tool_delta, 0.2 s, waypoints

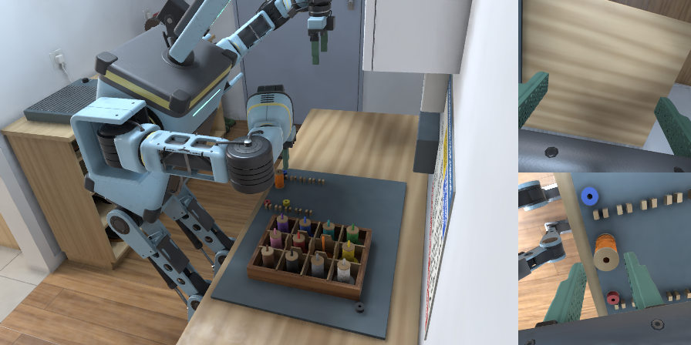R -9 664 1046, 0 100 -1, 95 -1 -32, 40. L 152 442 1326, 0 100 0, 33 0 94, 110. Base. Camera 751, -5 55 83, 100 9 0

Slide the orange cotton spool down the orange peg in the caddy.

R500501509500500500500 L500500500
